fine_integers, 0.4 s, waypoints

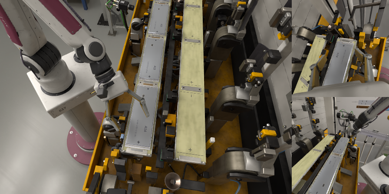R 457 147 386, 64 5 -76, -26 -92 -28, 108. Camera 713 14 1014, -41 32 -85, 60 80 1
45669,14693,38581,-27450,5216,-9857,10788

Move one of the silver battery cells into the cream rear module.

43452,21718,35970,-29459,9532,-7134,10788
